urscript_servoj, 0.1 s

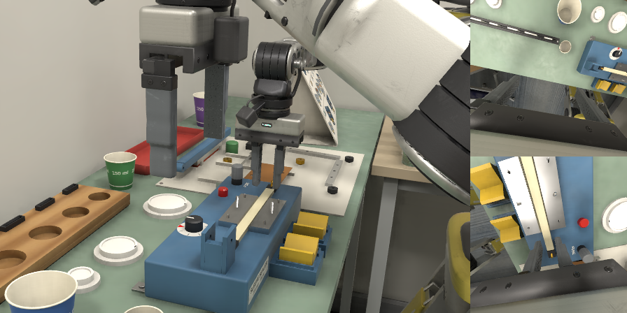R joints 80 25 -87 117 -99 93 1, 337 -45 915, 0 -1 -100, 100 0 0, 26. L joints 158 85 -127 116 -71 115 -147, 302 394 1112, 0 0 -100, 0 -100 0, 110. Torso joints 405. Base. Camera 122 837 1261, 28 -90 -32, -95 -31 4
servoj([1.4021, 0.4435, -1.5243, 2.0461, -1.7218, 1.6229, 0.0243]) # right
rq_move(195) # right
servoj([2.7512, 1.4903, -2.2086, 2.0194, -1.2430, 2.0156, -2.5654]) # left
rq_move(0) # left
set_torso([0.405])
set_base([0.000, 0.000, 0.0000])

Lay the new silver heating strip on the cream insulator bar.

servoj([1.4530, 0.4996, -1.4694, 2.0573, -1.6448, 1.6639, -0.0221]) # right
servoj([2.7513, 1.4893, -2.2085, 2.0197, -1.2421, 2.0154, -2.5644]) # left
set_base([0.000, 0.000, -0.0001])
